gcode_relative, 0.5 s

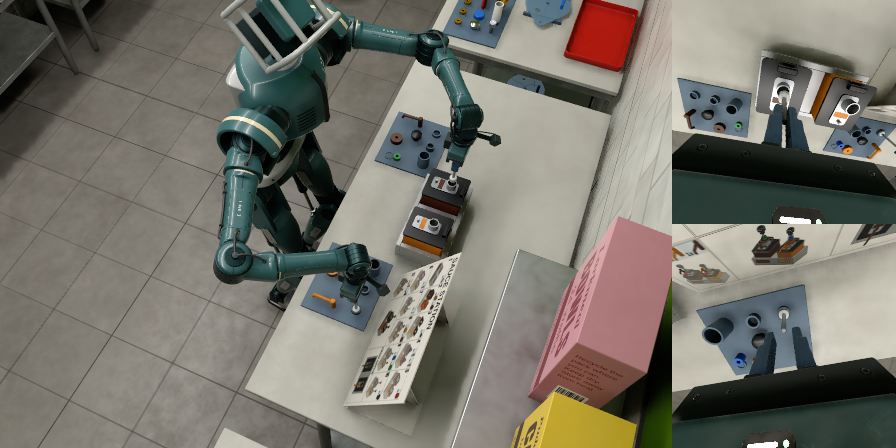R 401 -360 117, 0 0 -100, 1 -100 0, 24. L 527 68 241, 0 0 -100, 0 -100 0, 7. Base. Camera 664 -1018 1679, -22 46 -86, 91 41 -2

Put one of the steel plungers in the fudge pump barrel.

T1 G91 G1 X1.4 Y0.4 Z-11.0
T2 G91 G1 X-0.7 Y1.6 Z-13.3 A0.0 B0.0 C0.0 S0.4
